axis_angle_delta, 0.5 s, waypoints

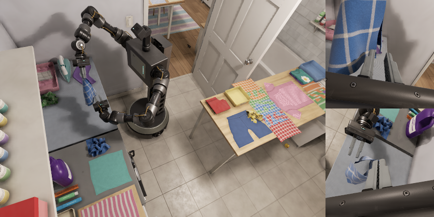R 584 -10 1234, 29 57 -77, 81 27 51, 2. L 552 45 1031, -19 -98 -7, -98 19 0, 20. Base. Camera 796 997 2238, -41 -39 -83, -78 62 9

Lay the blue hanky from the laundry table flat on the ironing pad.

right position: 0.0 0.0 0.0; gripper: 0.3
left position: -0.6 -2.5 -0.3; gripper: 1.5
base: 0.0 0.0 0.0
